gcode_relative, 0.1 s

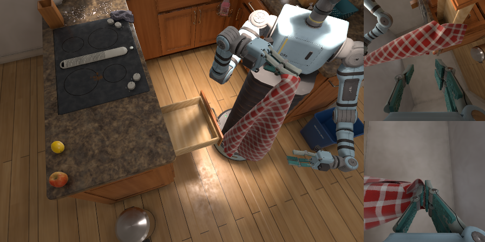R 454 -47 1519, 33 94 8, -3 -8 100, 2. L 464 186 1080, 31 -95 -1, 32 11 -94, 50. Camera 923 -159 1970, -39 -20 -90, -45 89 0

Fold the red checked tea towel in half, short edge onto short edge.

T1 G91 G1 X1.8 Y0.3 Z-0.2 A1.0 B1.3 C-0.2 S0.0
T2 G91 G1 X-0.5 Y-0.9 Z0.4 A0.7 B-1.3 C0.2 S49.6
